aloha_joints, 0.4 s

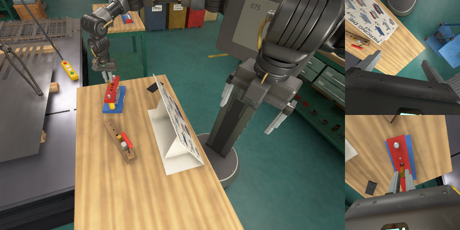R joints 81 63 -101 73 -70 1 -126, 490 -577 1025, 0 0 -100, 72 -69 0, 15. L joints 122 17 -102 97 -84 30 168, 510 132 1336, -1 0 -100, 0 100 0, 110. Torso joints 942. Base. Camera 844 169 1635, -52 -40 -76, -67 74 6
[2.126, 0.298, -1.786, 1.695, -1.465, 0.525, 2.940, 1.00, 1.407, 1.093, -1.761, 1.267, -1.223, 0.024, -2.190, 0.13, 0.942, 0.000, 0.000, 0.000]

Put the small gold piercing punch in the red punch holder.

[2.127, 0.299, -1.785, 1.695, -1.465, 0.525, 2.941, 1.00, 1.396, 1.084, -1.762, 1.258, -1.213, 0.024, -2.190, 0.09, 0.942, 0.000, 0.000, 0.000]
